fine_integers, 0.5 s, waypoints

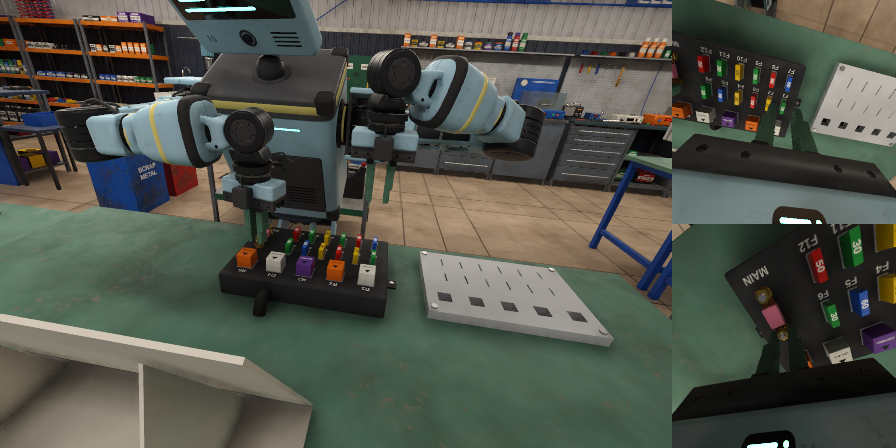R 402 61 72, 0 0 -100, 22 98 0, 13. L 360 291 171, 0 0 -100, 0 100 0, 21. Base. Camera 905 290 371, -89 -12 -44, -16 98 6
40228,6143,7187,-3442,-31215,48,1256,35956,29109,17083,-40,-31378,-2,2079,0,0,0

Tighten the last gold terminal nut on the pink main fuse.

40173,6088,7281,-7503,-30485,46,2656,35952,29122,17073,-52,-31376,-12,2033,-2,12,0
